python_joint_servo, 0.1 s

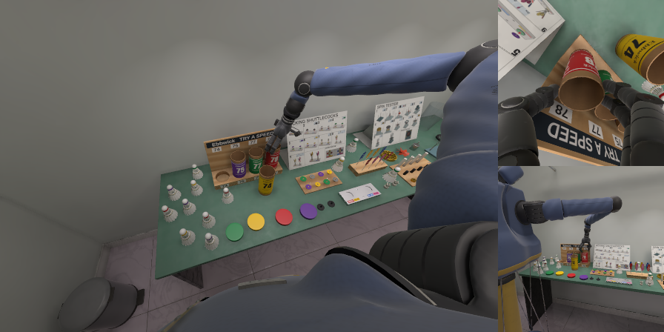R joints 105 60 -117 109 -59 1 9, 751 -369 204, 18 18 -97, -65 76 2, 72, tips 0 -48 177, 15 46 178, -15 47 178. Torso joints 782. Base. Camera 131 -32 815, 63 -20 -75, -30 -95 0
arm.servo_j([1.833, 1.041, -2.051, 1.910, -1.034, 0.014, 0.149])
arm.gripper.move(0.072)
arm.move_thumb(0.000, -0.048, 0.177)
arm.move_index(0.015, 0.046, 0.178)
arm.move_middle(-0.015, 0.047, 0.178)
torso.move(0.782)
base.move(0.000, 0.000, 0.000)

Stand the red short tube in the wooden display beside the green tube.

arm.servo_j([1.831, 1.038, -2.060, 1.908, -1.023, 0.009, 0.148])
arm.gripper.move(0.057)
arm.move_thumb(0.000, -0.037, 0.175)
arm.move_index(0.015, 0.038, 0.177)
arm.move_middle(-0.015, 0.038, 0.177)
